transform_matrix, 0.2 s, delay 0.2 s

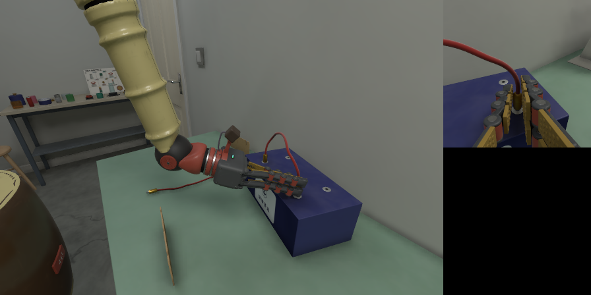R 730 -133 152, 86 -43 -27, -44 -90 -1, 11. Base. Camera 446 -439 433, 31 85 -43, 93 -36 -4
matrix: 0.241 -0.444 0.863 0.730 -0.125 -0.896 -0.426 -0.133 0.963 -0.006 -0.271 0.152; gripper: 0.011
base: 0.000 0.000 0.000

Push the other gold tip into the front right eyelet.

matrix: 0.248 -0.444 0.861 0.729 -0.127 -0.896 -0.426 -0.133 0.960 -0.004 -0.279 0.146; gripper: 0.007
